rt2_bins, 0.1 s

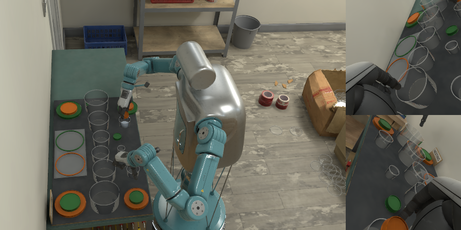R 390 -157 89, 3 0 -100, 50 87 1, 25, tips 14 16 124, 15 67 125, 6 45 63. L 433 242 151, 0 0 -100, -71 70 0, 72, tips 15 12 123, 15 -105 124, 6 -44 74. Base. Camera 565 1296 1515, -20 -69 -69, -98 19 10

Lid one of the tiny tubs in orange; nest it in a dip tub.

0 128 128 125 129 129 128 230 128 128 128 128 128 128 128 128 128 128 128 128 128 128 128 65 128 128 128 128 128 128 128 128 128 128 128 128
